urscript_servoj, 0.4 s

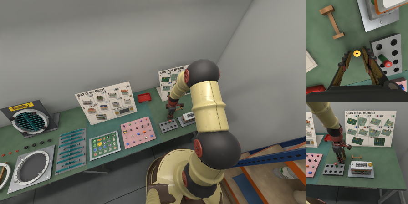R joints -1 20 42 98 0 21 -88, 513 13 23, 0 0 -100, -100 1 0, 38. Torso joints 261. Base. Camera 49 188 941, 55 -3 -83, -5 -100 0
servoj([-0.0257, 0.3429, 0.7282, 1.7021, -0.0047, 0.3654, -1.5298])
rq_move(181)
set_torso([0.261])
set_base([0.000, 0.000, 0.0000])

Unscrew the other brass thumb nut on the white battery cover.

servoj([-0.0260, 0.3257, 0.7202, 1.7105, -0.0068, 0.3826, -1.4841])
set_base([0.000, 0.000, 0.0001])
